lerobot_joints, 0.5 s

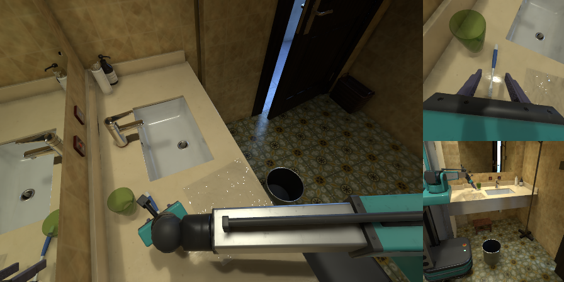R joints -68 82 247 -26 -64 59, 466 739 831, 48 14 -87, 28 -96 0, 68. Torso joints 655. Camera 215 653 1523, 55 -23 -80, -38 -93 0
{"j1.pos": -67.7, "j2.pos": 81.6, "j3.pos": 246.8, "j4.pos": -25.8, "j5.pos": -64.3, "j6.pos": 59.4, "grip.pos": 53, "t1.pos": 655.0}

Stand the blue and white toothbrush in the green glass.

{"j1.pos": -67.8, "j2.pos": 79.7, "j3.pos": 252.8, "j4.pos": -26.3, "j5.pos": -62.7, "j6.pos": 60.4, "grip.pos": 22, "t1.pos": 655.0}
